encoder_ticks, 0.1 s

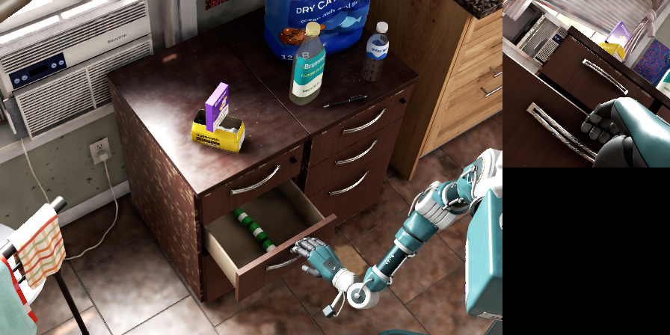R joints 8 25 -67 66 -63 -84 131, 442 -227 110, 59 -42 -69, 56 -41 72, 50, tips 15 14 124, 21 79 125, 4 78 125, -12 80 122, -28 82 109. Torso joints 605. Camera 450 763 1855, 9 -59 -80, -98 -18 3
2145,2330,1284,2801,1333,1091,3540,50,15,14,124,21,79,125,4,78,125,-12,80,122,-28,82,109,605

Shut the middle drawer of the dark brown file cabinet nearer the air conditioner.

2173,2346,1300,2767,1348,1143,3557,51,15,14,124,21,79,125,4,79,125,-12,80,122,-28,82,109,605
